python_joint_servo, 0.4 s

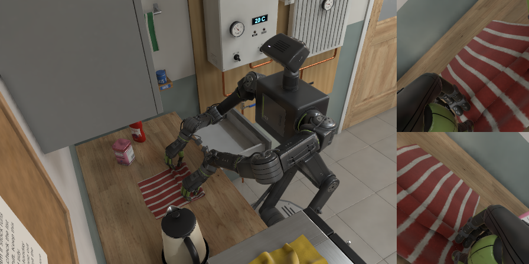R joints 31 32 -30 112 24 -84 33, 520 -187 936, 7 1 -100, 100 7 7, 11, tips 15 35 124, 21 61 126, 4 60 125, -12 61 122, -27 64 109. L joints 97 18 -119 100 44 -57 96, 528 9 934, 8 -1 -100, -98 17 -8, 13, tips 15 -33 124, 21 -61 126, 4 -61 125, -12 -61 122, -28 -64 109. Torso joints 469. Base. Camera 802 875 2002, -29 -73 -62, -90 43 -9
right.servo_j([0.535, 0.557, -0.527, 1.952, 0.410, -1.463, 0.583])
right.gripper.move(0.011)
right.move_thumb(0.015, 0.035, 0.124)
right.move_index(0.021, 0.061, 0.126)
right.move_middle(0.004, 0.060, 0.125)
right.move_ring(-0.012, 0.061, 0.122)
right.move_little(-0.027, 0.064, 0.109)
left.servo_j([1.698, 0.306, -2.077, 1.749, 0.776, -0.997, 1.671])
left.gripper.move(0.013)
left.move_thumb(0.015, -0.033, 0.124)
left.move_index(0.021, -0.061, 0.126)
left.move_middle(0.004, -0.061, 0.125)
left.move_ring(-0.012, -0.061, 0.122)
left.move_little(-0.028, -0.064, 0.109)
torso.move(0.469)
base.move(0.000, 0.000, 0.000)

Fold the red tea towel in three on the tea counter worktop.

right.servo_j([0.531, 0.556, -0.529, 1.948, 0.407, -1.456, 0.583])
right.gripper.move(0.013)
right.move_thumb(0.015, 0.033, 0.125)
right.move_middle(0.004, 0.061, 0.125)
left.servo_j([1.691, 0.306, -2.079, 1.747, 0.769, -0.995, 1.673])
left.gripper.move(0.014)
left.move_thumb(0.015, -0.033, 0.125)
left.move_index(0.021, -0.062, 0.125)
left.move_little(-0.028, -0.063, 0.109)
